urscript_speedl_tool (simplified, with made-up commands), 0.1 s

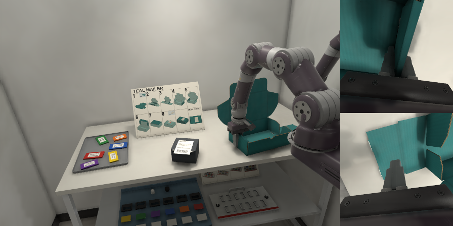R 662 563 1066, -28 96 -10, -92 -29 -27, 0. L 295 632 965, 0 100 -1, -96 0 -29, 12. Base. Camera 659, -4 41 91, 100 9 0

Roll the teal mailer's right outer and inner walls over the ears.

right: speedl(in_tool([-0.045, 0.014, 0.115, -0.32, 0.01, -0.01]), a=5)
right: rq_move(255)
left: speedl(in_tool([-0.024, 0.197, 0.001, 0.00, 0.00, 0.00]), a=5)
left: rq_move(254)
set_base([0.000, 0.000, 0.00])
